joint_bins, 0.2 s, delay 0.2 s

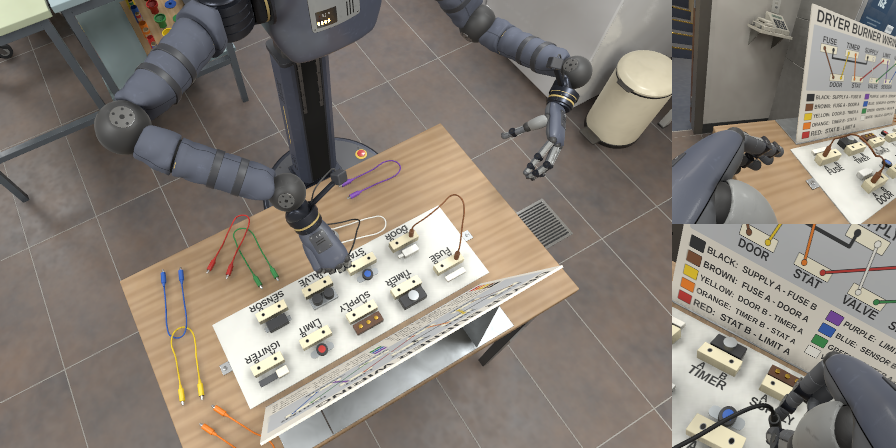R joints 92 61 -115 110 49 -39 77, 550 -244 115, 0 22 -97, 100 -2 -1, 0, tips 15 37 125, 16 58 126, 7 44 63, -10 43 57, -22 42 51. L joints 17 32 2 88 88 -74 -1, 539 236 140, -15 -79 -59, -96 25 -9, 96, tips 15 12 123, 21 -106 124, 4 -106 125, -13 -107 122, -28 -104 102. Torso joints 767. Camera 941 -442 1131, -42 20 -89, 51 86 -4

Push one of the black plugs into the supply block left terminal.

126 118 117 99 177 164 93 0 128 128 128 128 128 128 128 128 128 128 128 128 128 128 128 128 128 128 129 128 128 128 255 128 128 128 128 128 128 128 128 128 128 128 128 128 128 128 128
